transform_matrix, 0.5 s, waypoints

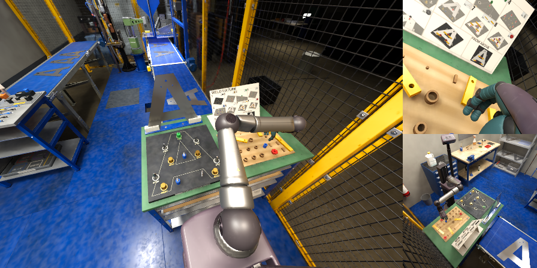R 453 -453 123, -1 1 -100, 97 -26 -1, 37, tips 15 21 124, 24 73 125, 6 72 125, -10 40 66, -21 39 59. Base. Camera 19 128 758, 66 -20 -72, -29 -96 0
matrix: 0.261 0.965 -0.006 0.453 0.965 -0.261 0.010 -0.453 0.008 -0.008 -1.000 0.123; gripper: 0.037; thumb: 0.015 0.021 0.124; index: 0.024 0.073 0.125; middle: 0.006 0.072 0.125; ring: -0.010 0.040 0.066; little: -0.021 0.039 0.059
base: 0.000 0.000 0.000

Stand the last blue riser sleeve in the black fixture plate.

matrix: 0.280 0.960 0.000 0.451 0.960 -0.280 -0.002 -0.470 -0.002 0.000 -1.000 0.077; ring: -0.010 0.041 0.065; little: -0.021 0.039 0.058
base: 0.001 0.000 0.000
